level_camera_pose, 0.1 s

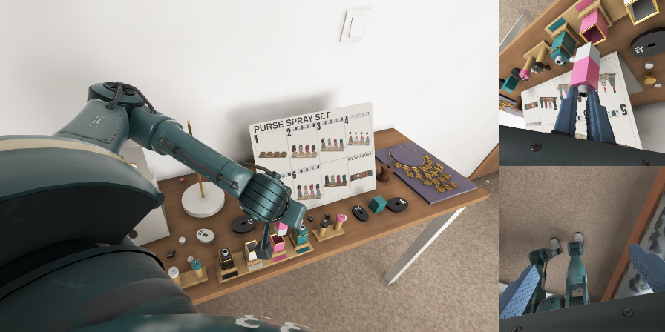R 410 212 10, 0 100 0, 74 0 -67, 110. L 79 457 345, 28 83 48, -87 0 50, 12. Base. Head 42 42. Camera 625, 0 67 74, 100 0 0
R602553252500600500574500433110 L520614336528583548413500550012 B500500500 E500500

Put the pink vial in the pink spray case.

L519617336527583549412500548000
